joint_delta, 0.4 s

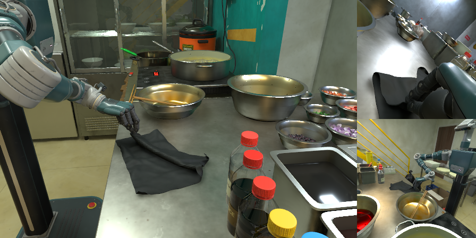R joints 67 60 -119 138 -14 -96 118, 412 -205 850, 40 -14 -91, 86 -30 42, 0, tips 16 40 125, 25 47 125, 6 49 127, -10 43 56, -22 42 51. Torso joints 694. Camera 474 -988 1253, 10 90 -43, 99 -12 0

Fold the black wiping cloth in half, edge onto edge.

R512556490501486567488500t505541476i491481490m497478485r500500500l500500500
